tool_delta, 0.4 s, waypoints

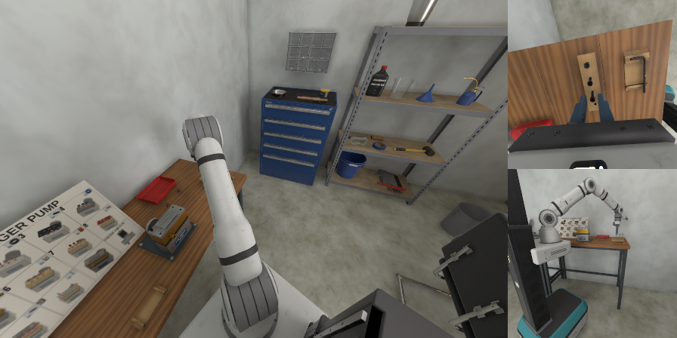R -273 606 725, 0 100 0, 91 0 -41, 20. Base. Head -51 40. Camera 1496, 0 64 76, 100 0 0

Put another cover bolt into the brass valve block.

R500500500500500499480 B500500500
